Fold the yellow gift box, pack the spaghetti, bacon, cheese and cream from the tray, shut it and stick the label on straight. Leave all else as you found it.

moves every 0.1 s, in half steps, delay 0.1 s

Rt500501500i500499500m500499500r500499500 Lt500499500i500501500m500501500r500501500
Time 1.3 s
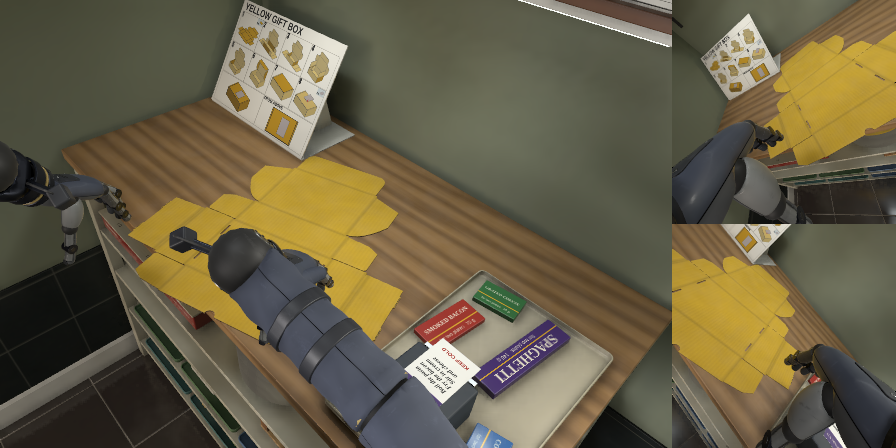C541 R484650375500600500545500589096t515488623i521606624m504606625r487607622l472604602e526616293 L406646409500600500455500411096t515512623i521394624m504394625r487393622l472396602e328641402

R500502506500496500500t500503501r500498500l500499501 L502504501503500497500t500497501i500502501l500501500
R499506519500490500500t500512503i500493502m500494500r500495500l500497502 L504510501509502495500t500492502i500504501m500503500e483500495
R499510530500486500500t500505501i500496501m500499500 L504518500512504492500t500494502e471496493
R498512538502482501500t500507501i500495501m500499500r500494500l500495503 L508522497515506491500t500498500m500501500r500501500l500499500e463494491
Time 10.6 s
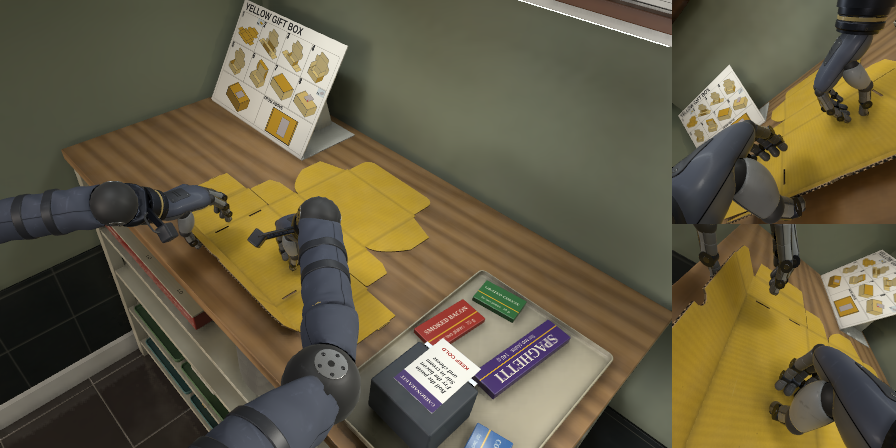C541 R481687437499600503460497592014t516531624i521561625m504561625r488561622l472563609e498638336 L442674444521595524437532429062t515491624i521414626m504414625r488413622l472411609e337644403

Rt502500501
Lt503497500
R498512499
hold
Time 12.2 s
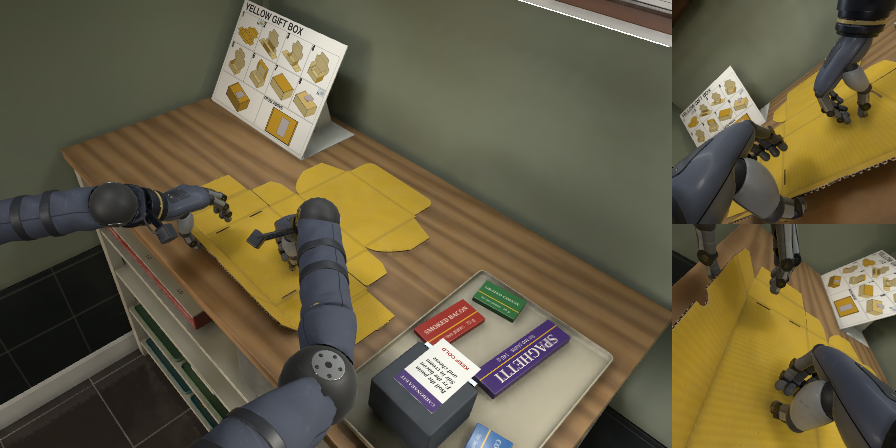C541 R481688437499600503460496592013t515533625i521561625m504561625r488561622l472563609e497639336 L442673443521595524437532429063t515492625i521414626m504414625r488413622l472411609e337644403

R502538501 L505500509
L507498509
L509498510497500501500
L512496513
R499538502 L513494516
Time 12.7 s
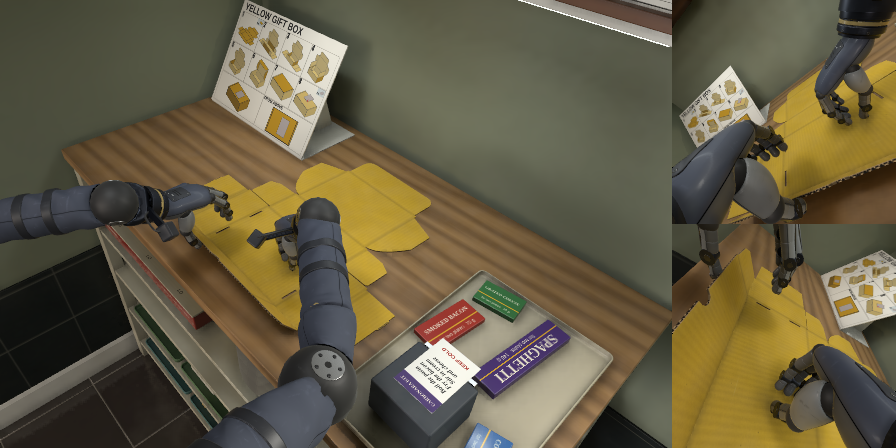C541 R481688437499600503460496592013t515533625i521561625m504561625r488561622l472563609e497639336 L443673444521595524437532429064t515493625i521414626m504414625r488413622l472411609e338644403

L512496518
Rt503500500 L515498517t500495499
L517498517t500494499
L518498520
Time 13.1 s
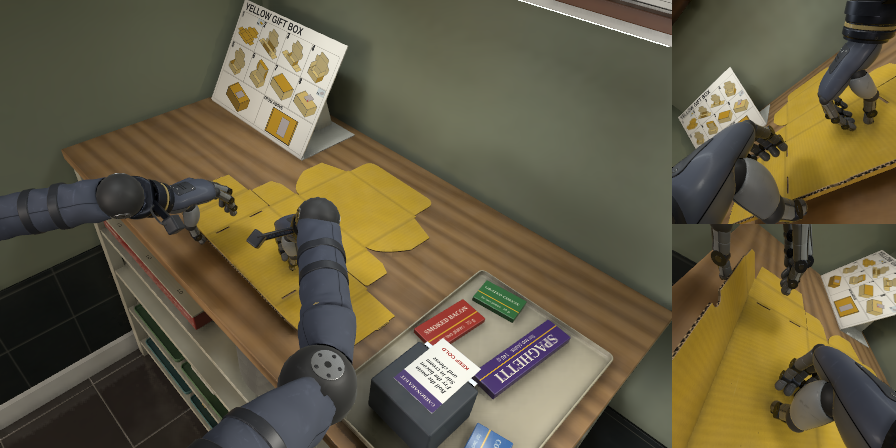C541 R481688437499600503460497592013t515533625i521561625m504561625r488561622l472563609e497639337 L445671446521595523437532429065t515495624i521414626m504414625r488413622l472411609e341643404

Rt503501500 L518500520t500492500
L518504520
R500538500 L519506518
L517506517t501492501
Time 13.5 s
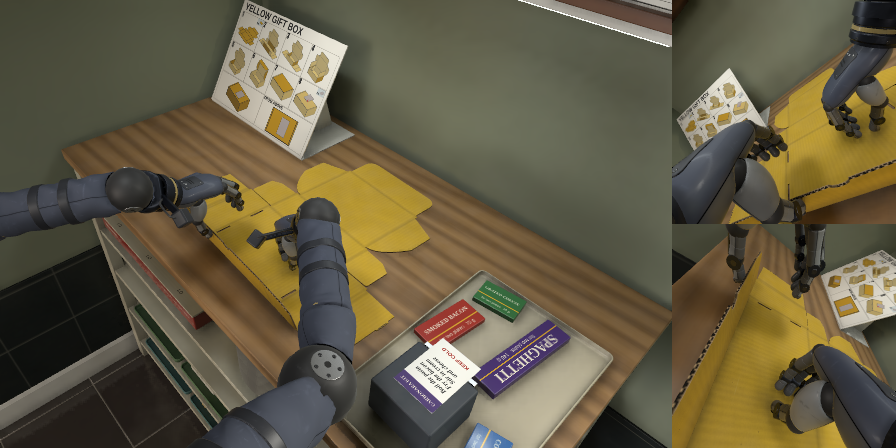C541 R481688437499600503460497592012t515533624i521561625m504561625r488561622l472563609e497639337 L448670449521595523437531429065t514494624i521414626m504414625r488413622l472411609e345642404

L517508517
L519510518
Rt504499501 L517512517t502493500
R499540502 L515512517t502494500
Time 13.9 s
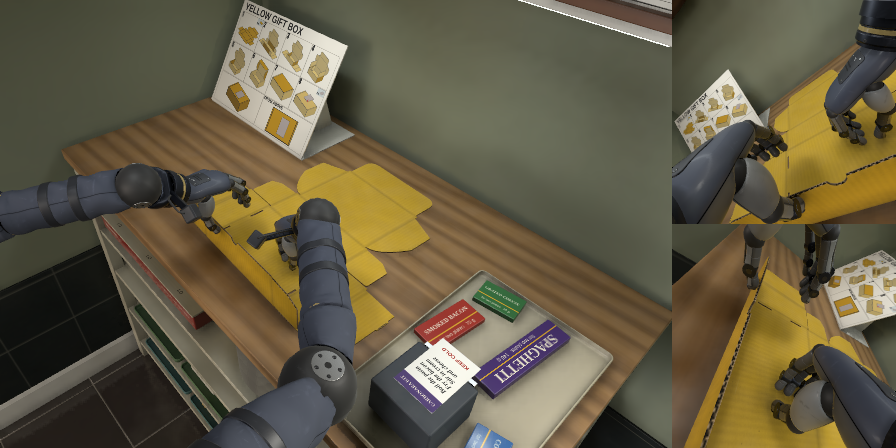C541 R481688437499600504460496592012t515534624i521561625m504561625r488561622l472563609e497639336 L452670451521595523437531429062t514491624i521414626m504414625r488413622l472411609e348642404

L514512514t502495500
L513514516t502496500
Rt504498502 L513514516
L514514514t502497500
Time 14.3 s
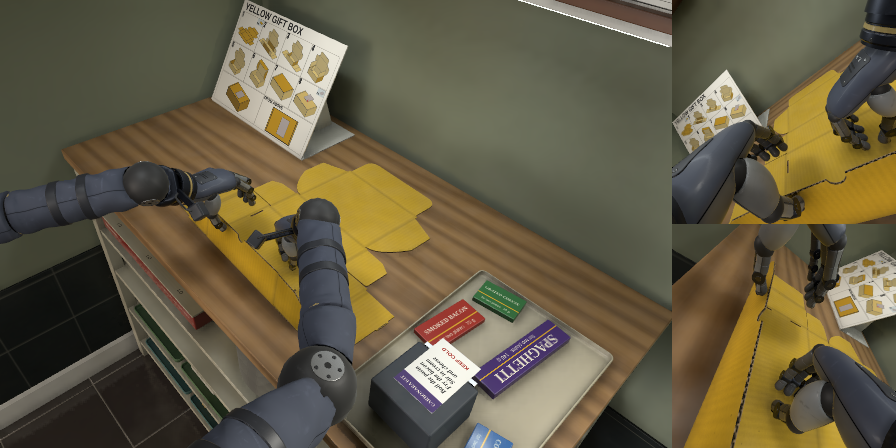C541 R481688437499600504460496592012t515534624i521561625m504561625r488561622l472563609e497639336 L454670453521595523437531429061t514490624i521414626m504414625r488413622l472411609e351642404

L512514513t502497500
L509514515t502497500
Lt502497500
L505512509t502498500
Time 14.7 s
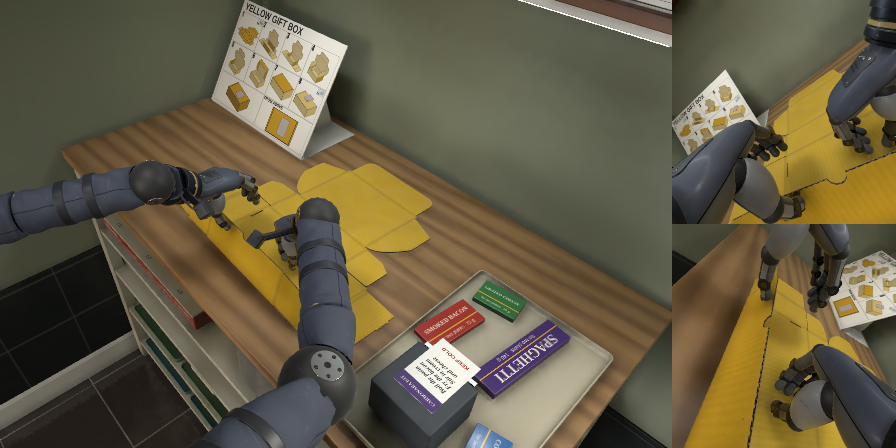C541 R481688437499600504460496592012t514534625i521561625m504561625r488561622l472563609e497639337 L455671455521595523437531429062t515491624i521414626m504414625r488413622l472411609e353642404

Rt505497501
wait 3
L500512504499500502500
L497512503t502498501
L494512504
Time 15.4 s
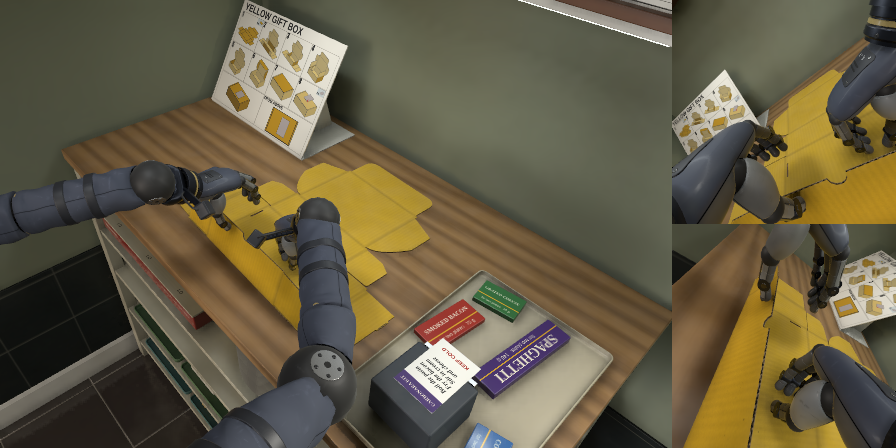C541 R481688437499600504460496592012t515533625i521561625m504561625r488561622l472563609e497639337 L455671454521595523437531429062t515491624i521414626m504414625r488413622l472411609e353642404

L490512503
Rt505497501 L488510502t500498500e482496501
L486508503
Rt505496501 L483508506
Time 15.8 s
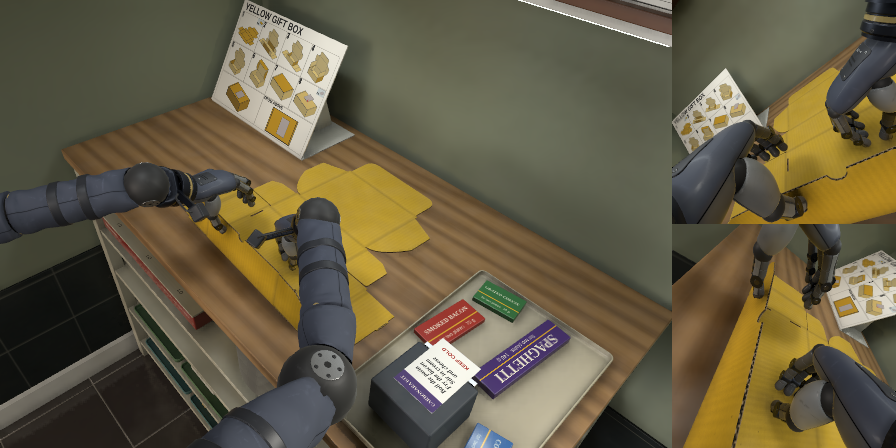C541 R481688437499600504460496592012t515533624i521561625m504561625r488561622l472563609e497639337 L453671453521595523437531429063t517492625i521414626m504414625r488413622l472411609e350642404

L480512507
L477512508t498498500
R500540500 L475514509
L475514509t498498499
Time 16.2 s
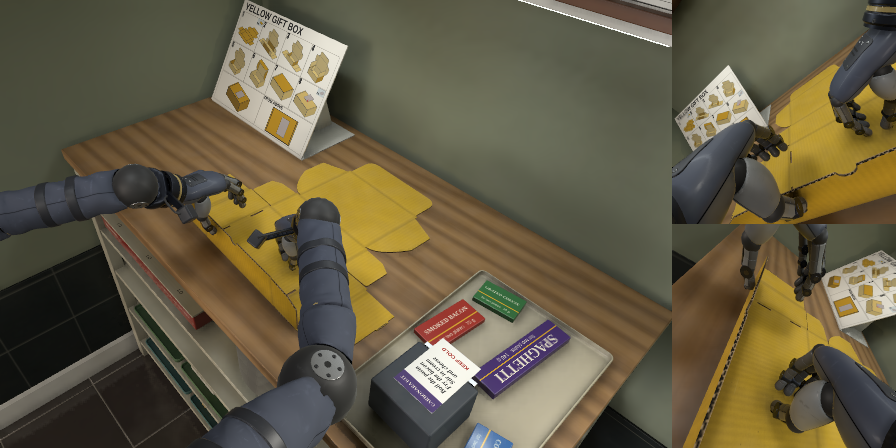C541 R481688438499600504460496592013t515533624i521561625m504561625r488561622l472563609e497639337 L448672453521595523437531429063t516492625i521414626m504414625r488413622l472411609e346642404

L476512512
L478510511
L480512511t499498500
L482514512
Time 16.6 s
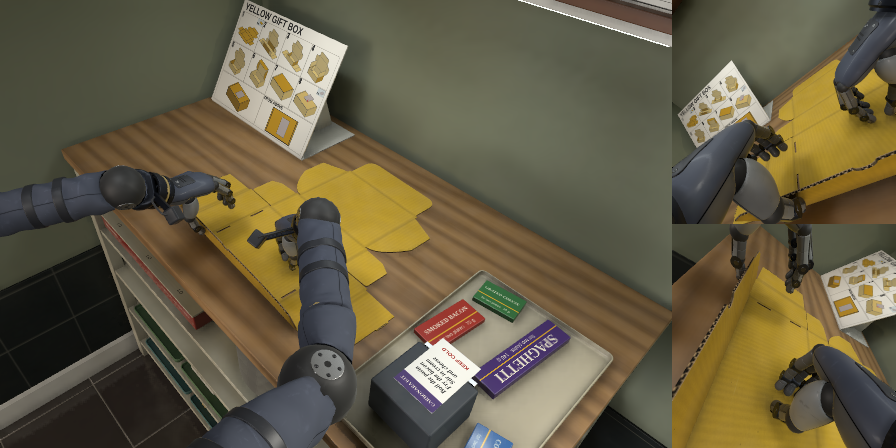C541 R481688438499600504460496592013t515533624i521561625m504561625r488561622l472563609e497639337 L442674454520595524437531429063t515492624i521414626m504414625r488413622l472411609e340643404

Rt504496501 L482514512497500501500
L487512512
L492512510
L496510509
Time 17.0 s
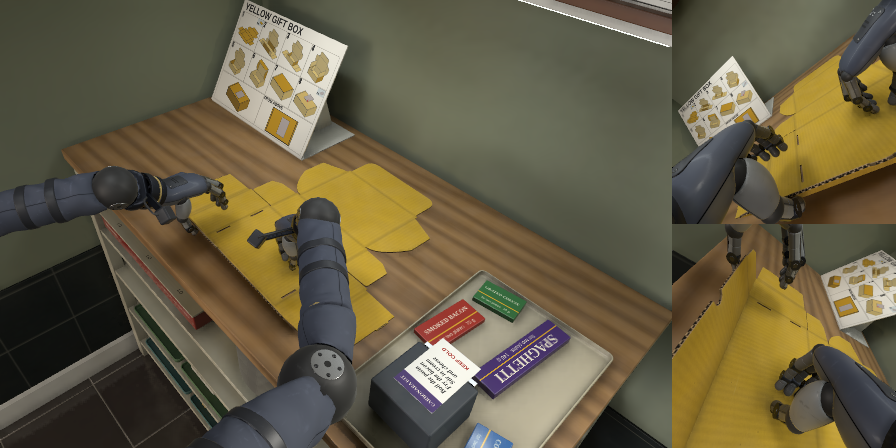C541 R481688438499600504460496592013t515533624i521561625m504561625r488561622l472563609e497639337 L438675455520595523437531429062t515491624i521414626m504414625r488413622l472411609e337644403

hold
Lt500500501
hold
Lt500501500
Rt504496502
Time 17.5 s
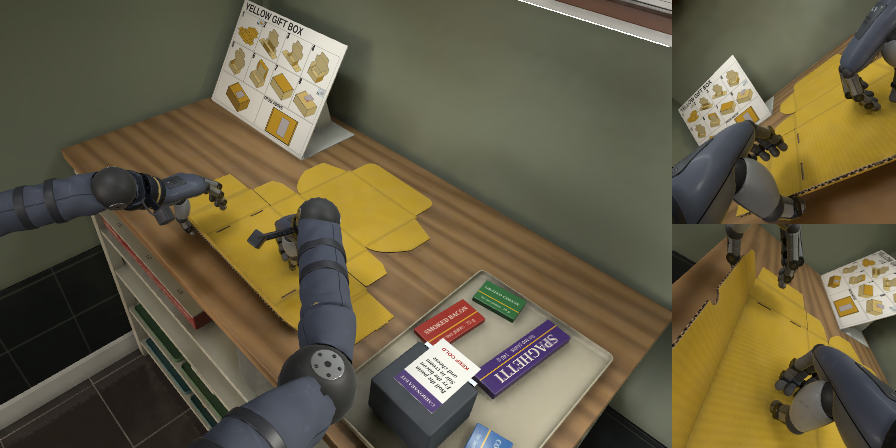C541 R481688438499600504460496592013t515533624i521561625m504561625r488561622l472563609e497639337 L438676456520595523437530429063t514492625i521414626m504414625r488413622l472411609e336644403

L503506508
L504508510
L504510510t501500500
hold
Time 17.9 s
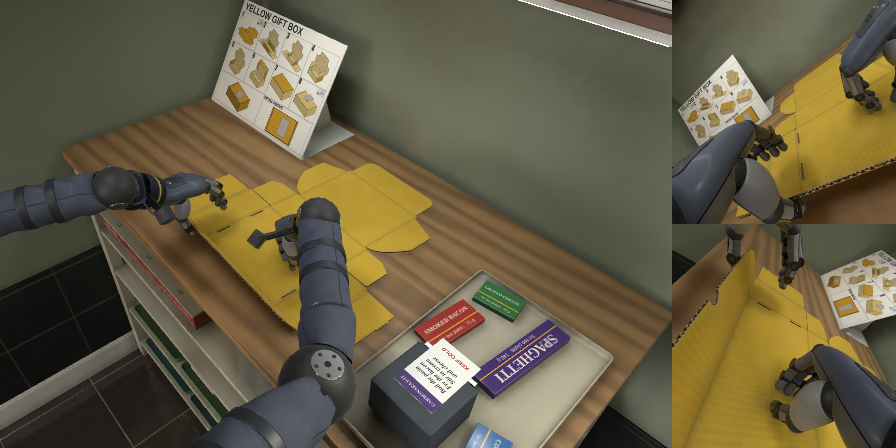C541 R481688438499600504460496592013t515533624i521561625m504561625r488561622l472563609e497639337 L438676456520595523437530429064t514493624i521414626m504414625r488413622l472411609e336644403

Lt501499500
Rt503496502
Lt500498500
L505502504500504500500
L510498502503508499500
L516494498503514497500
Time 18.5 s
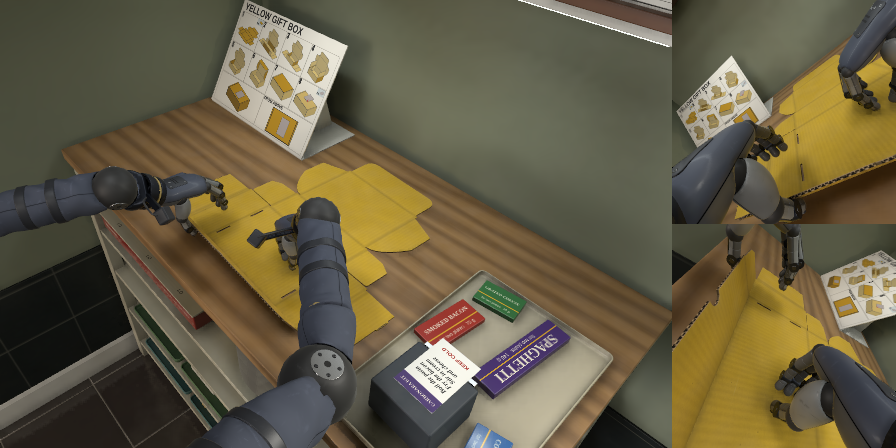C541 R481687438499600504460496592013t515533625i521561625m504561625r488561622l472563609e497639337 L438676456521595523435531430064t515493624i521414626m504414625r488413622l472411609e336644403

L519490495502520494500
L522488494502524494500
L524488494504526495500t501498501
Rt503496501 L526492495504526495500e502484505
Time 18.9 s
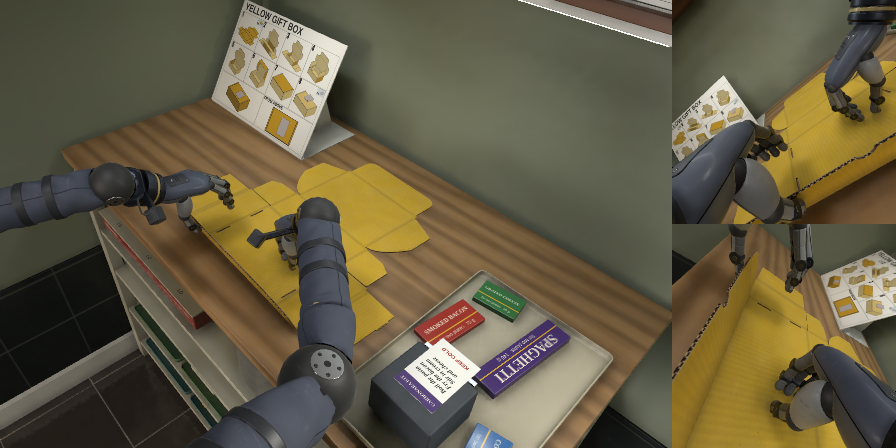C541 R481687438499600504460496592013t515533625i521561625m504561625r488561622l472563609e497639337 L442673454528594522427535442064t514493624i521414626m504414625r488413622l472411609e336643403

L529496499501526496500t502497500
L529496503500526496500t502496500
Rt504496501 L532498506500524496500t502495500
L529502509501522496500
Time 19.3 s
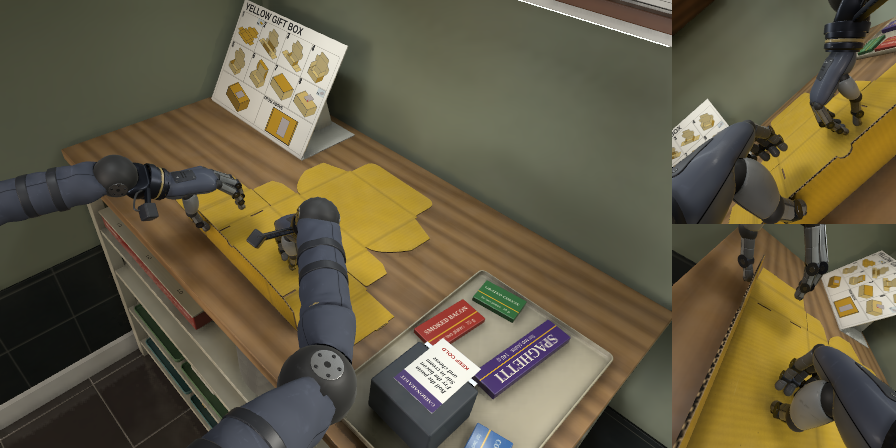C541 R481688438499600504460496592013t515533625i521561625m504561625r488561622l472563609e497639337 L448670452535592518418539458065t515494625i521414626m504414625r488413622l472411609e337640404

L528506511501520496500t501494500
Rt504496501 L524508514500516496500
L526510515499512497500
L524512516500508500500t501494500
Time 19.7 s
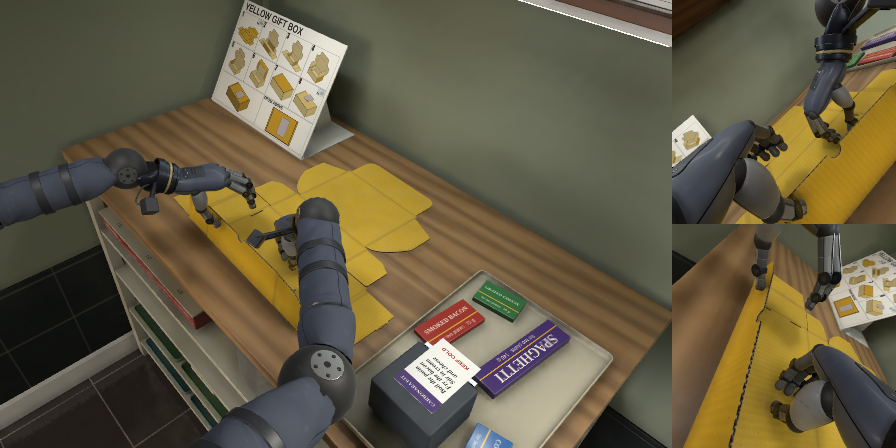C541 R481688438499600504460496592013t515533624i521561625m504561625r488561622l472563609e497639337 L453670454539591513414542470065t515494624i521414626m504414625r488413622l472411609e343641404

L524514516t501493500
L520516519
L519518518
L519520518t500493500
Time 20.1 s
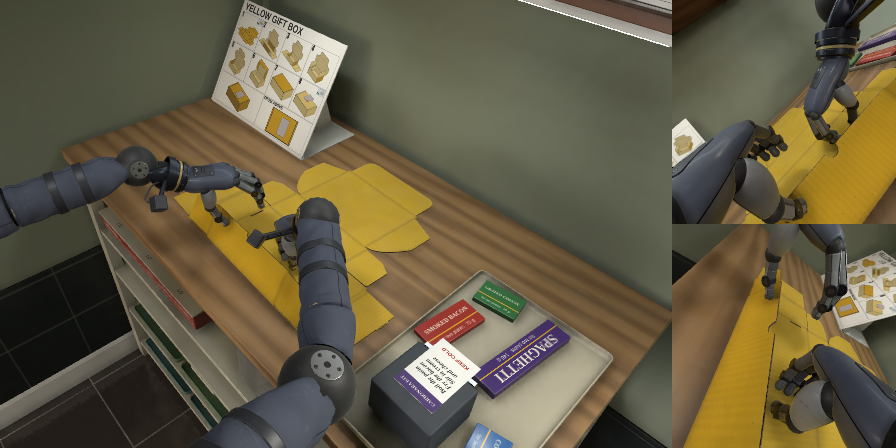C541 R481688438499600504460496592013t515533624i521561625m504561625r488561622l472563609e497639337 L457672456540591512413542472064t516494624i521414626m504414625r488413622l472411609e349642404

L516520515t499493500
L514520512
L512520513t499492500
Rt505496501 L512520513
